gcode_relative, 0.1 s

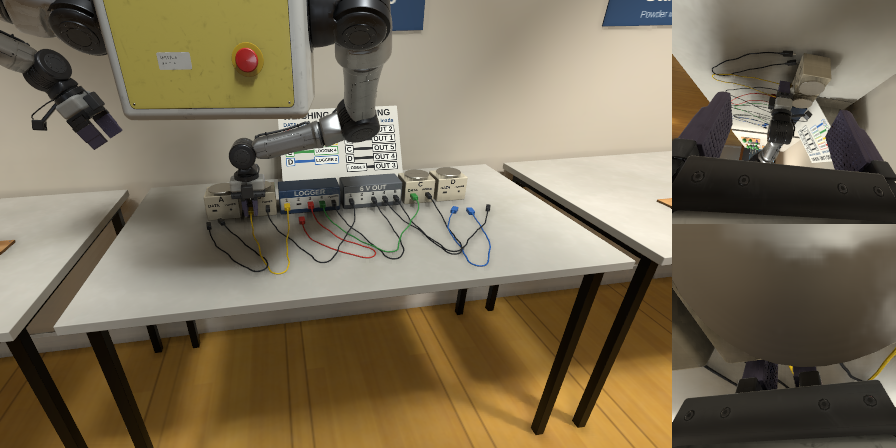R 310 70 781, 0 0 -100, 17 -98 0, 17. L 222 384 1029, 8 -46 -88, 99 17 0, 94. Base. Camera -706 -210 1270, 88 3 -47, 2 -100 -2

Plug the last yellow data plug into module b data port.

T1 G91 G1 X0.9 Y-0.1 Z0.0 A0.0 B0.0 C0.0 S0.0
